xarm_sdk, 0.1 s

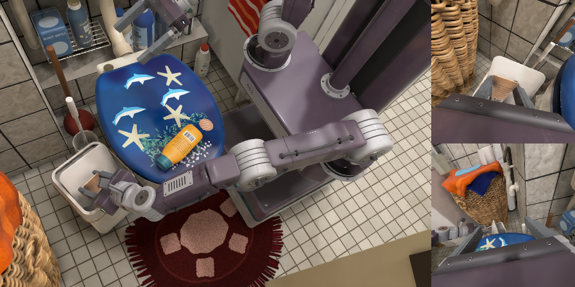R 443 -286 661, 86 9 -50, 7 -100 -5, 110. L 664 -99 379, 39 -67 -63, -86 -51 0, 49. Camera 654 297 1361, -33 -32 -89, -86 49 15
right.set_servo_cartesian([443.4, -285.9, 660.6, -173.7, -59.9, -1.2])
right.set_gripper_position(850)
left.set_servo_cartesian([664.3, -98.9, 379.4, 179.8, -50.7, -59.5])
left.set_gripper_position(381)

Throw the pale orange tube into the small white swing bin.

right.set_servo_cartesian([443.3, -285.9, 660.5, -173.8, -60.0, -1.1])
left.set_servo_cartesian([664.6, -99.2, 374.2, 180.2, -50.8, -59.7])
left.set_gripper_position(305)
